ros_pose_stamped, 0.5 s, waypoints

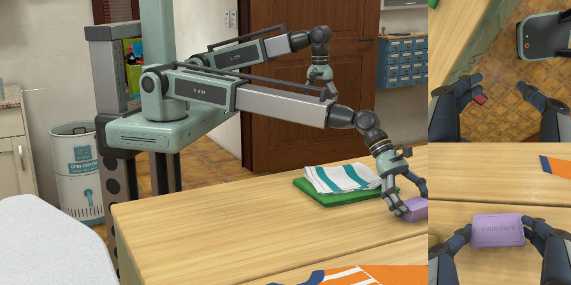R 858 -379 881, 55 -43 -72, -61 -79 0, 80, tips 0 -53 146, 12 44 147, -12 44 147. L 523 84 1013, 0 0 -100, -98 18 0, 58, tips 0 38 145, 12 -37 147, -12 -37 147. Camera 853 -1560 1404, -39 87 -30, 92 40 -4
right_pose: {position: {x: 0.8581, y: -0.3790, z: 0.8814}, orientation: {x: 0.877, y: -0.300, z: 0.354, w: 0.123}}
right_gripper: {position: 0.0799}
right_thumb: {thumb_x: 0.0000, thumb_y: -0.0527, thumb_z: 0.1455}
right_index: {index_x: 0.0115, index_y: 0.0443, index_z: 0.1466}
right_middle: {middle_x: -0.0115, middle_y: 0.0442, middle_z: 0.1467}
left_pose: {position: {x: 0.5229, y: 0.0844, z: 1.0128}, orientation: {x: -0.640, y: 0.769, z: 0.001, w: 0.001}}
left_gripper: {position: 0.0582}
left_thumb: {thumb_x: 0.0000, thumb_y: 0.0384, thumb_z: 0.1452}
left_index: {index_x: 0.0115, index_y: -0.0370, index_z: 0.1467}
left_middle: {middle_x: -0.0115, middle_y: -0.0368, middle_z: 0.1469}

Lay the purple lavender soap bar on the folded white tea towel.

right_pose: {position: {x: 0.8536, y: -0.3763, z: 0.9319}, orientation: {x: 0.877, y: -0.300, z: 0.354, w: 0.123}}
right_gripper: {position: 0.0649}
right_thumb: {thumb_x: 0.0000, thumb_y: -0.0372, thumb_z: 0.1451}
right_index: {index_x: 0.0115, index_y: 0.0314, index_z: 0.1456}
right_middle: {middle_x: -0.0115, middle_y: 0.0312, middle_z: 0.1457}
left_pose: {position: {x: 0.5228, y: 0.0845, z: 1.0129}, orientation: {x: -0.640, y: 0.769, z: 0.001, w: 0.001}}
left_thumb: {thumb_x: 0.0000, thumb_y: 0.0384, thumb_z: 0.1451}
left_index: {index_x: 0.0115, index_y: -0.0374, index_z: 0.1469}
left_middle: {middle_x: -0.0115, middle_y: -0.0379, middle_z: 0.1465}
